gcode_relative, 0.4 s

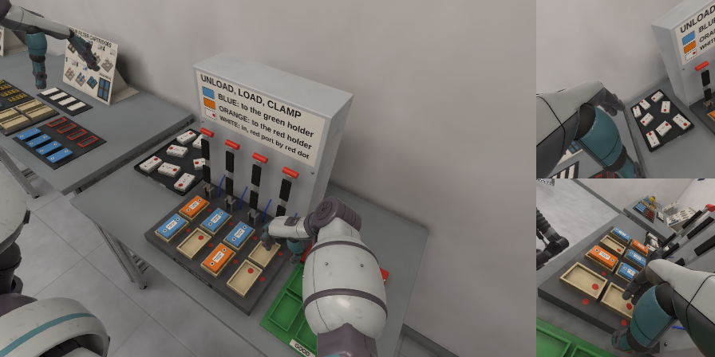R 627 -393 69, 0 -1 -100, 3 100 -1, 62, tips 21 17 153, 30 99 155, 6 100 154. L 556 271 441, 0 0 -100, -100 0 0, 119, tips 21 14 152, 30 -130 154, 6 -130 154. Base. Camera 224 -557 795, 62 35 -70, 54 -84 6

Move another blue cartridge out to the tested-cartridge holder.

T1 G91 G1 X1.8 Y102.4 Z9.7 A0.0 B0.0 C0.0 S62.5
